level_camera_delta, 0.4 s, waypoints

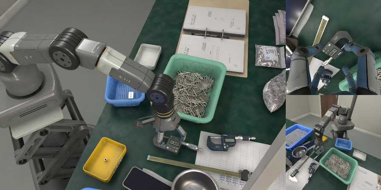R 35 782 447, 11 99 -6, 51 0 86, 70, tips 0 -42 123, 42 0 123, 0 42 123, -42 0 123. Camera 863, -5 78 62, 100 7 0

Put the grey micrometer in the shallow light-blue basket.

R510496494500500499501t500499500i500500500m500500500r500500500
